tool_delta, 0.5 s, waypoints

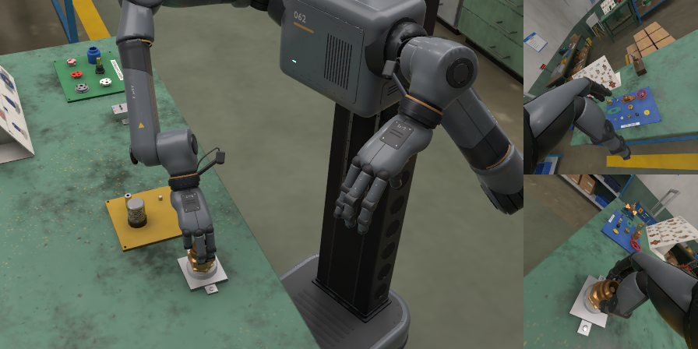R -104 1033 1032, 0 100 0, 30 0 -95, 39, tips 17 19 124, 26 74 125, 6 74 124, -14 42 57. L 182 675 789, 0 100 0, 73 0 68, 96, tips 17 13 122, 29 -106 123, 6 -107 125, -18 -107 121. Base. Camera 1106, 1 63 78, 100 -2 0

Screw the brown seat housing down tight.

R498500501501500536485t502517497i499493499m500493498r500500500 L499499501500500500500
